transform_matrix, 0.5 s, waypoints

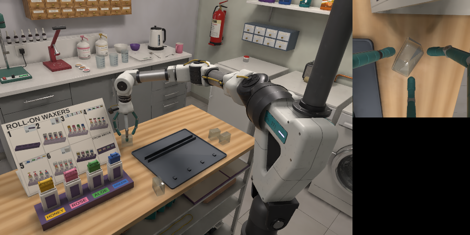R 481 -614 56, 0 0 -100, 11 -99 0, 64, tips 0 -39 200, 33 19 200, -33 19 199. Base. Camera 395 517 811, -13 -86 -49, -99 11 6
matrix: 0.994 0.110 0.000 0.481 0.110 -0.994 0.001 -0.614 0.000 -0.001 -1.000 0.056; gripper: 0.064; thumb: 0.000 -0.039 0.200; index: 0.033 0.019 0.200; middle: -0.033 0.019 0.199
base: 0.000 0.000 0.000

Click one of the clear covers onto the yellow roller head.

matrix: 0.995 0.102 -0.003 0.481 0.102 -0.995 -0.007 -0.614 -0.003 0.006 -1.000 0.050; thumb: 0.000 -0.037 0.200; index: 0.031 0.018 0.200; middle: -0.032 0.019 0.199
